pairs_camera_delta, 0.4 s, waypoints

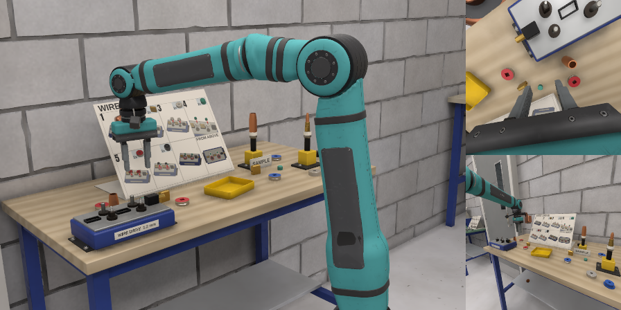R -256 26 1438, 3 97 26, -90 14 -42, 46. Camera 517, -3 -97 -26

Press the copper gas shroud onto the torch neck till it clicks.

position x=-61 y=+39 z=-37 rotation rx=-1.0 ry=-18.0 rz=-4.1
